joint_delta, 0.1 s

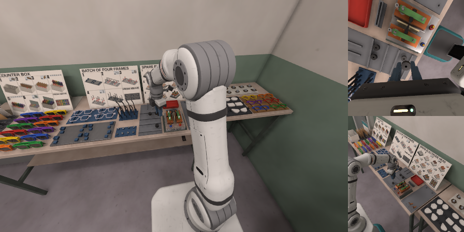R joints -16 19 104 0 58 -101, 535 139 129, 0 0 -100, -89 -46 0, 24. Torso joints 405. Base. Camera 4 136 616, 70 -12 -70, -17 -99 0

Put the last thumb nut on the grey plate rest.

R465516488501496795493
